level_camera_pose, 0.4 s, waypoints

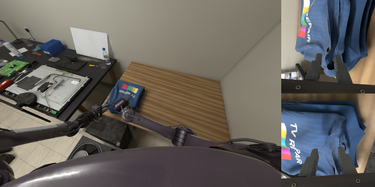R -113 652 352, -3 89 46, -21 44 -87, 36. L -270 681 356, 42 51 75, -13 85 -51, 23. Base. Head -5 54. Camera 801, 0 81 59, 100 0 0
R472663338497589546479544413036 L432670339542551575487585449023 B500500500 E500500

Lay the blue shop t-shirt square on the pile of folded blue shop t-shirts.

R473667341494595532477530407036 L434672342542552575486585449023
